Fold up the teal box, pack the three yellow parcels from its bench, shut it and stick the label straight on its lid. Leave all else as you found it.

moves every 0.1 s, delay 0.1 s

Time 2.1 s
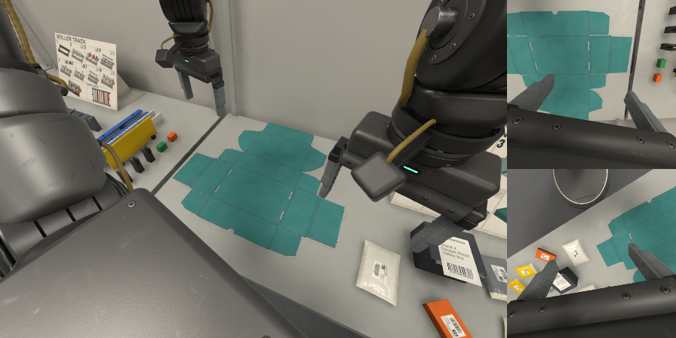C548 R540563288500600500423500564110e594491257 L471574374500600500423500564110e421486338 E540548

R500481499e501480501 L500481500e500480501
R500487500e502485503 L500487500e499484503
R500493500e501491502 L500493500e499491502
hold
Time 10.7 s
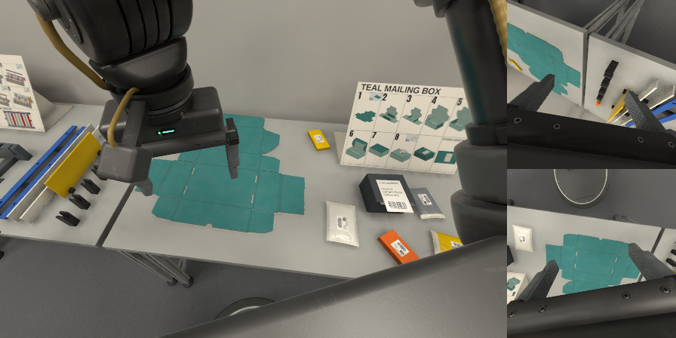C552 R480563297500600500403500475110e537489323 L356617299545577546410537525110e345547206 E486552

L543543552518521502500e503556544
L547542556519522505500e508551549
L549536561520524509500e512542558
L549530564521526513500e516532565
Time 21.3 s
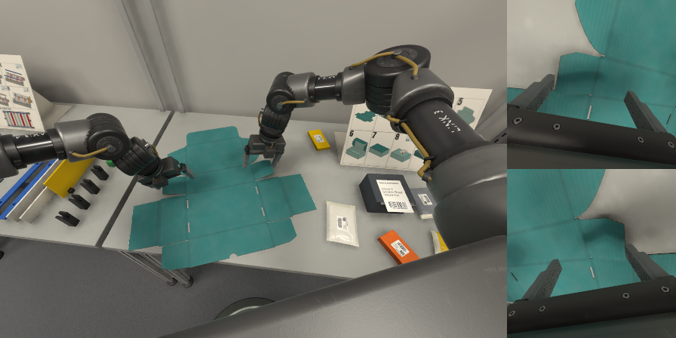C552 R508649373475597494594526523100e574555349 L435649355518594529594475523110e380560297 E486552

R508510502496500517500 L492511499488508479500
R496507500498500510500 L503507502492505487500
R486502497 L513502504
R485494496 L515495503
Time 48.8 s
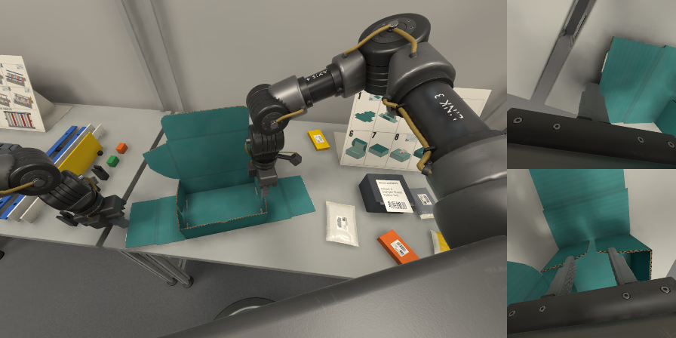C552 R509641345500600501521501402051e562542350 L402658321522597504595477521000e361555278 E486552

L506489503506500478500
L507487503504500485500
L508486503
L510486503500500498500
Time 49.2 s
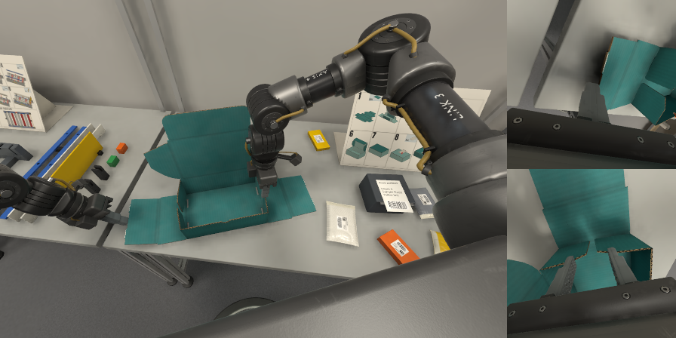C552 R509641345500600501521501402051e563542350 L404653322548587511585451518000e354558266 E486552

L512486504500500499500
L515485504
L520482505
L524481506e504489510
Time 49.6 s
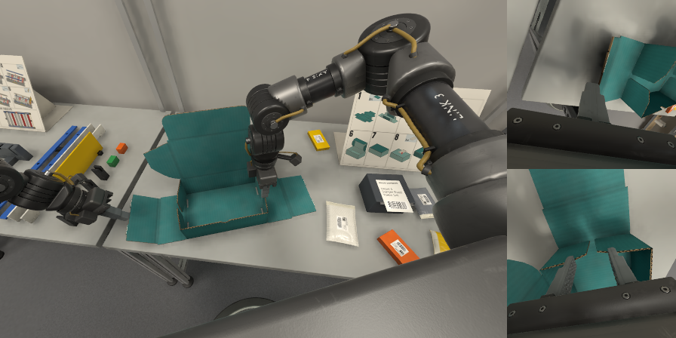C552 R509641345500600501521501402051e562542350 L409646323549586511584450518000e353556265 E486552

L522485506
L514491504
L493500499499500502500
L472509495499500503500
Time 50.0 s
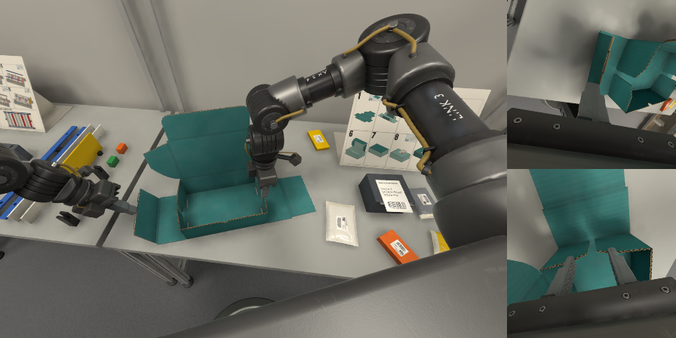C552 R509641345500600501521501402051e562543350 L415641324549587511585450518000e354553268 E486552

L463523493499500503500
L465534493499500503500
L476536496
L488532498
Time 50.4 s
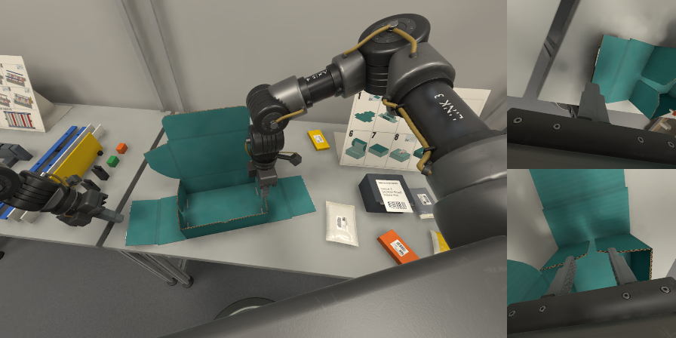C552 R509641345500600501521501402051e562543350 L401651321545589509587454519000e353555265 E486552

L496519500500500501500
hold
L500501501
hold
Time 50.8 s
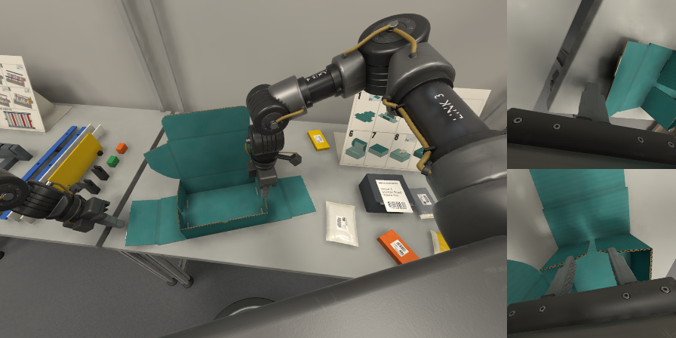C552 R509641345500600501521501402051e562543350 L399658321545589509587454518000e354560265 E486552

hold
hold
hold
L500500502
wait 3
L512500502500500499500
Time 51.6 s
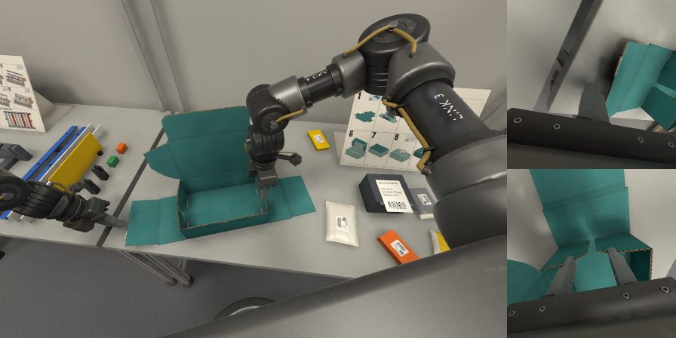C552 R509641345500600501521501402051e562542350 L399658321545589509587454519000e354560265 E486552

L523498504500500498500
L521489504500500498500e502494505
L513480504501500498500
L514474504501500497500
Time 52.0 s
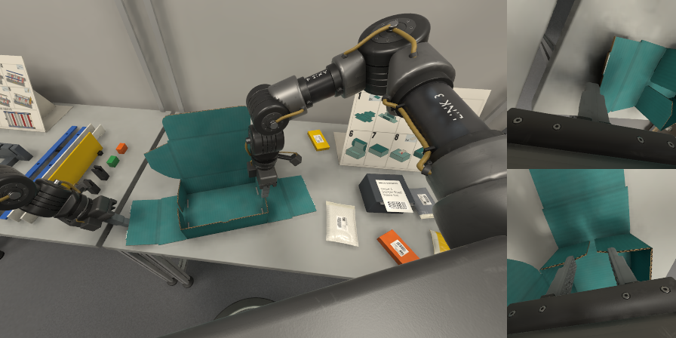C552 R509641345500600501521501402051e562542350 L405656322546588510586453519000e354559267 E486552

L516475504
L519476505500500498500
L520480505500500499500
L518485505
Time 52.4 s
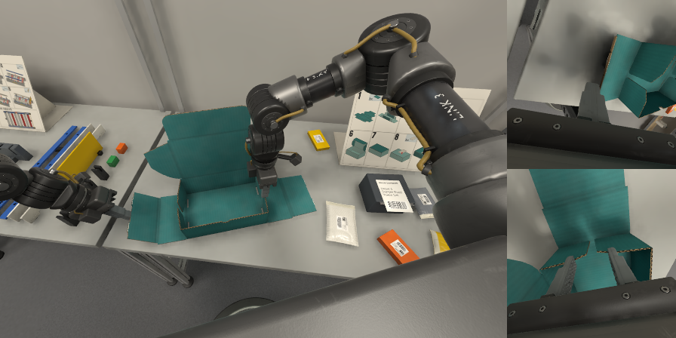C552 R509641345500600501521501402051e562542350 L411645323549587511585450518000e354555267 E486552

L514492504
L511505504
L510517503
L509526502
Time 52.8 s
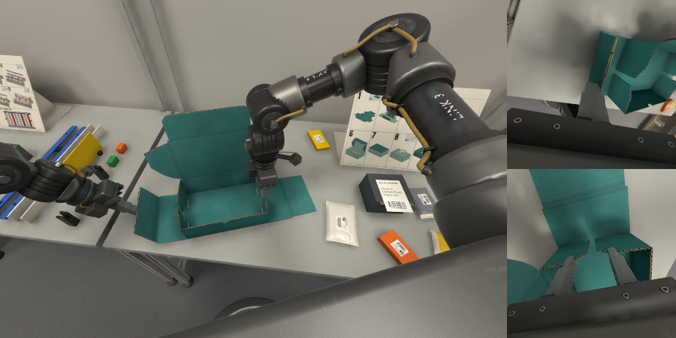C552 R509641345500600501521501402051e562542350 L417642325549587511585450518000e355554269 E486552

L508529503
L507530503
L507526502
L506517502
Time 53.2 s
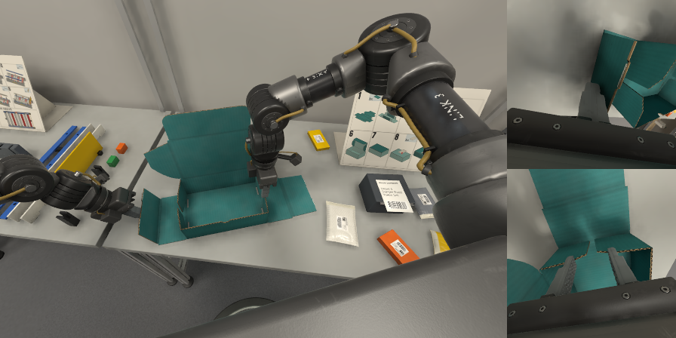C552 R509641345500600501521501402051e562542350 L420653326549587511585450518000e358561273 E486552

L504506502e502502502
L505495502503498500500e498496498
L507487502506497501500
L510482503507496501500
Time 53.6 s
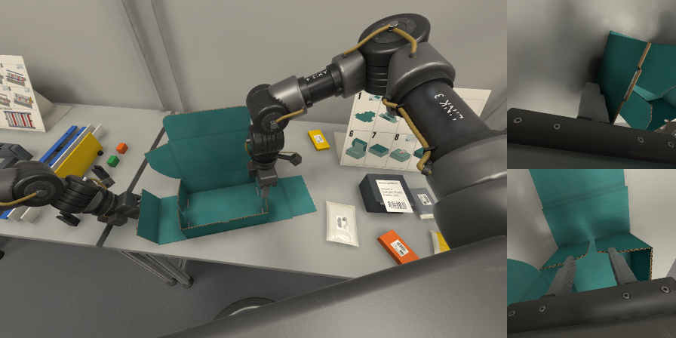C552 R509641345500600501521501402051e562542350 L422656326548587512585450519000e359562273 E486552

L512480504507496501500
L515480504506496501500
L516482504506497501500
L518484505506497501500
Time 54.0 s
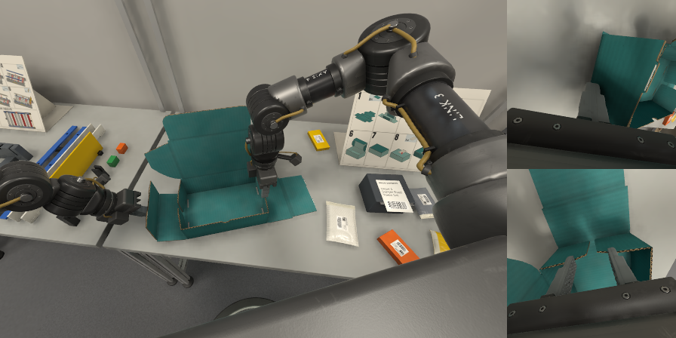C552 R509641345500600501521501402051e562542350 L426648327545586524585450519000e357560270 E486552

L519485505506497501520
L516484505505497501500
L513483504504497500540
L513483504503498500500
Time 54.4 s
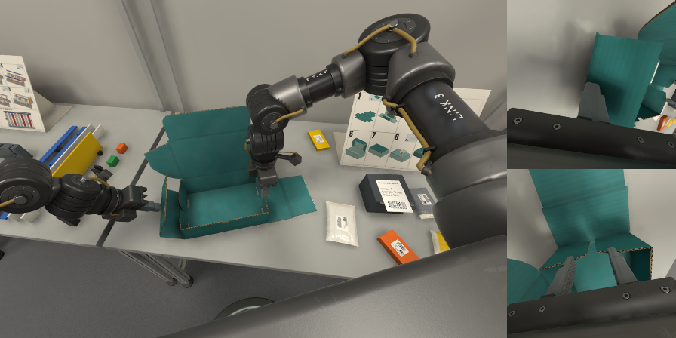C552 R509641345500600501521501402051e562542350 L432641328542584533585450518001e357558271 E486552

L514483504501500500540
L515485505500500500530
L515489504500500500529e508491513
L517495504e509493515
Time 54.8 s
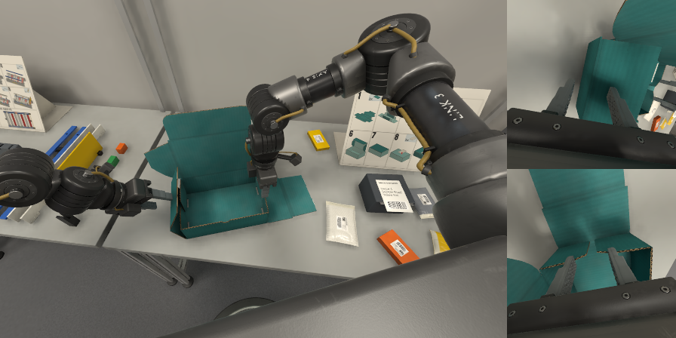C552 R509641345500600501521501402051e562542350 L438634329542584536585450519059e358555275 E486552

L519500505500500500503
L520506505
L520512505
L521516506499500503500
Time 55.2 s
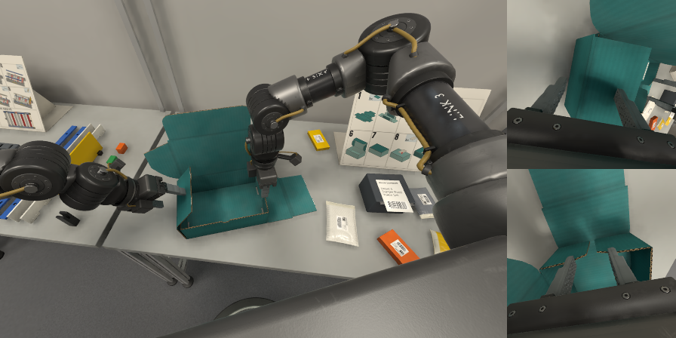C552 R509641345500600501521501402051e562542350 L445633331542584536585450518076e363554281 E486552

L521516506498501505500
L515511504499501504500
L506505502500500502500
hold
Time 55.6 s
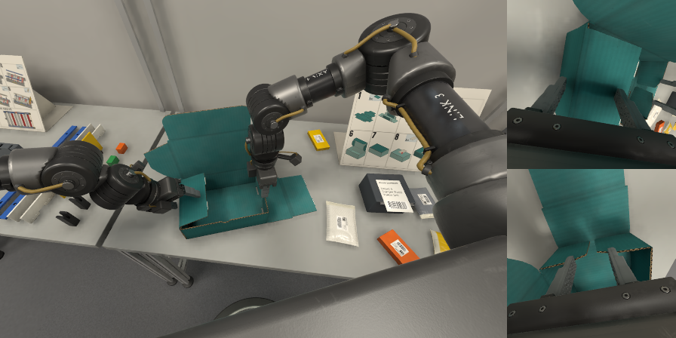C552 R509641345500600501521501402051e562542350 L453639333538586535587454518076e371557290 E486552

hold
L500506501499500501500
L502512501499500503500
L503516501499500505500
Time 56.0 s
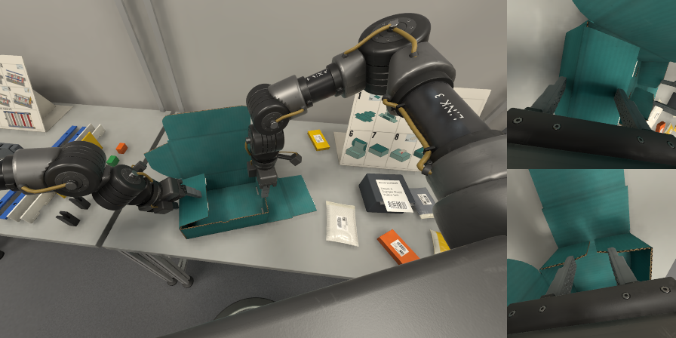C552 R509641345500600501521501402051e562542350 L453640333537586535587455519076e372557291 E486552

L503517501498500507496
L501517501498500509500
L500518501498500511485
L498518501497500513500
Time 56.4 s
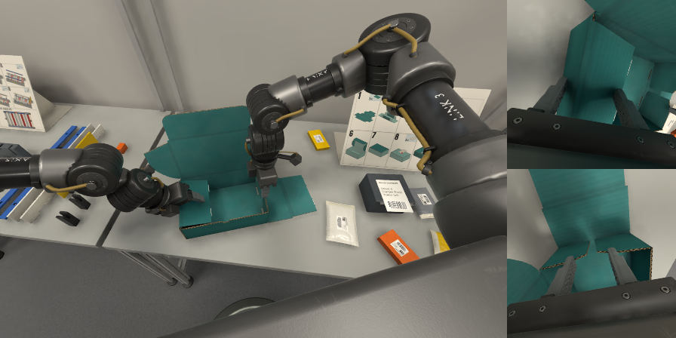C552 R509641345500600501521501402051e562542350 L454646333529590533591463520072e378559296 E486552

L499518501496500513484
L496516501497500514500e533496521
L497514500497500513483e532497519
L494511499497500512500e527497515
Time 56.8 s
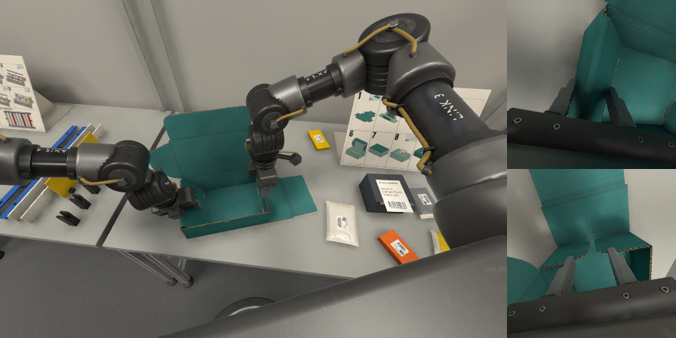C552 R509641345500600501521501402051e562542350 L452652332511595529596482521047e390558305 E486552

L495507500498500509490e521499510
L493504500499500507490e512499506
L492503500499500505490e508499503
L491502500499500503490e502497501
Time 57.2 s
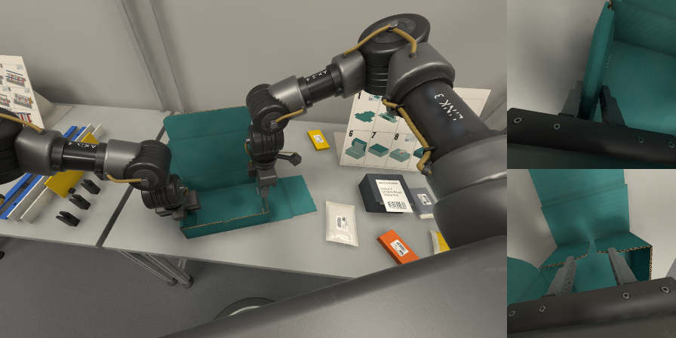C552 R509641345500600501521501402051e562542350 L450655332497596526598497521027e399556310 E486552

L490501499499500502490
L491501499499500502490
L494500500499500502490
L496501501499500502490
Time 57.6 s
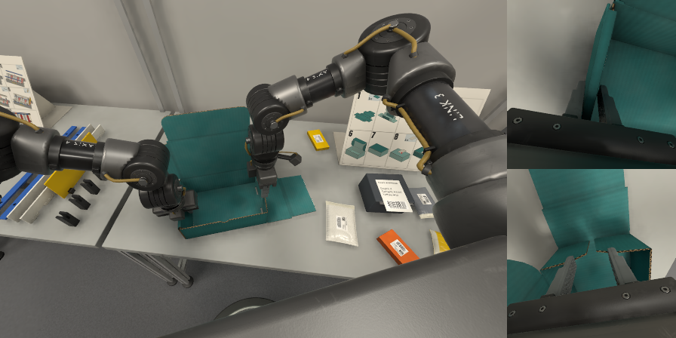C552 R509641345500600501521501402051e562542350 L448654331497597526598498521020e398555309 E486552

L498501501500500502491
L498501501500500502492
L499501501499500502492
L499502501499500501493
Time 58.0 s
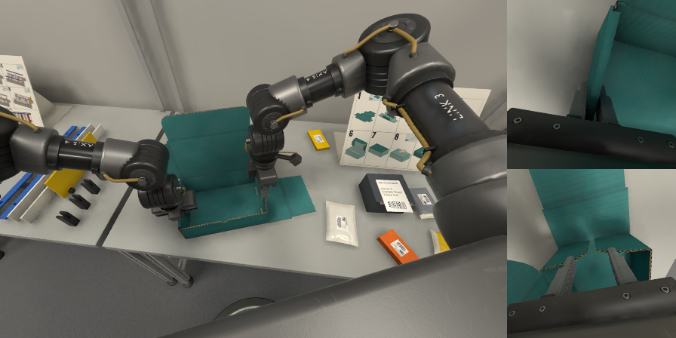C552 R509641345500600501521501402051e562542350 L447654331496596526598499521014e398555310 E486552

L501502502500500501495
L501502502500500500495
L501502502500500500495
hold
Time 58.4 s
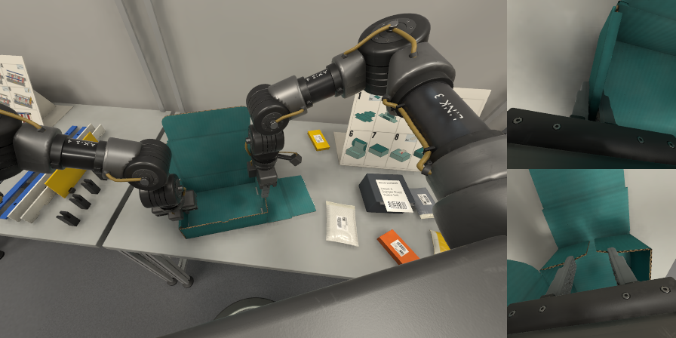C552 R509641345500600501521501402051e562542350 L447654331494597525598500521009e399555310 E486552

L501504502500500499509
L501508502
L501513502
L501517502
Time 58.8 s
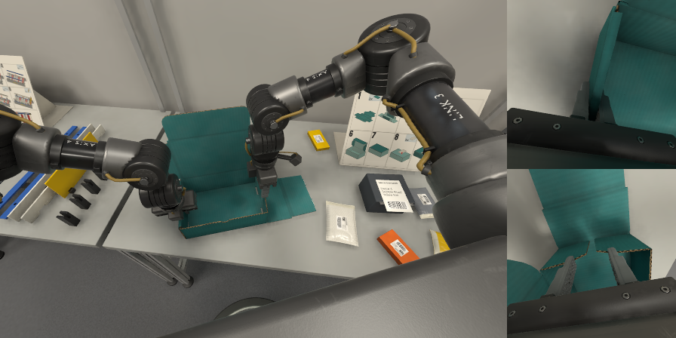C552 R509641345500600501521501402051e562543350 L447654331494597525598500521009e399555310 E486552

R500506500 L501515501
R498505499 L501514501
R495505499 L501512501500500500515
R493505498
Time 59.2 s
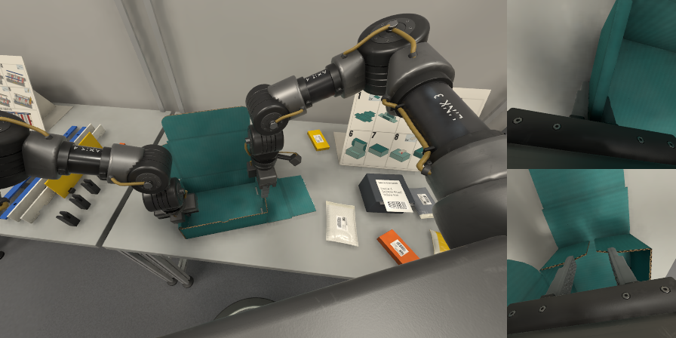C552 R509641345500600501521501402051e561543350 L447659331495597524598500521009e399559310 E486552

R494505498 L500510502502499500488
R497505499
R500502500
R502495500
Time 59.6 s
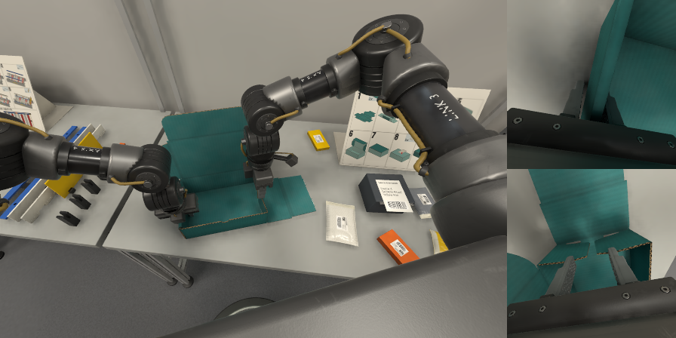C552 R507641344500600501521501402052e559543350 L447659331496597523598499521019e399559310 E486552

R504487501 L499506503503500501497
R507481503 L499502503
R507484503 L500500503503499501495
R504492502 L500500503503499501495
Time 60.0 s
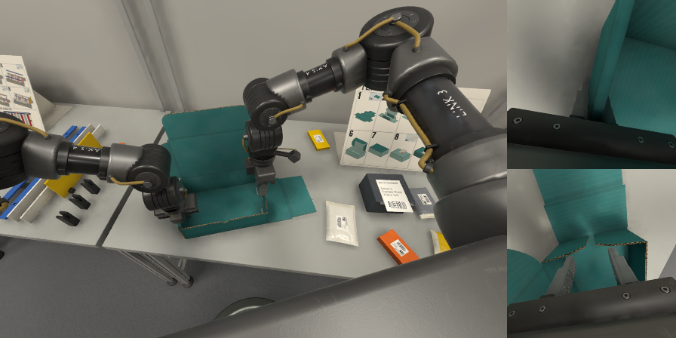C552 R508636344500600500521500402052e562539350 L447659331495597523598500521010e399559309 E486552

L500500502503500500495
hold
hold
R500500500
